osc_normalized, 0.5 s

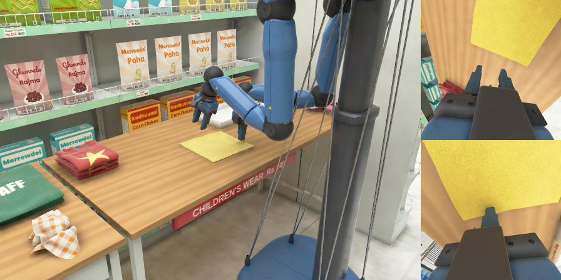R 377 -24 831, 6 -1 -100, 99 -15 6, 0. L 423 199 952, 38 -2 -93, -92 5 -38, 40. Base. Camera -518 1152 1454, 62 -67 -40, -74 -68 -1

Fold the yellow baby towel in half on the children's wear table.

[0.000, 0.003, -0.075, -0.001, 0.033, -0.002, 1.00, 0.000, 0.000, 0.000, 0.000, 0.000, 0.000, 0.14, 0.000, 0.000, 0.000]
